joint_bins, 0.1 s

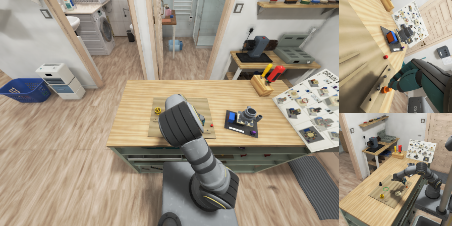R joints -61 34 -50 115 -13 64 109, 375 -9 68, -22 -7 -97, -4 -100 8, 0, tips 13 34 105, 14 44 106, 5 37 61. Torso joints 592. Base. Head 0 53. Camera 14 159 676, 60 0 -80, 0 -100 0

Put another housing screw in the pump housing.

126 132 127 126 130 132 138 16 128 126 128 128 129 128 128 128 128 128 128 128 128 128 128
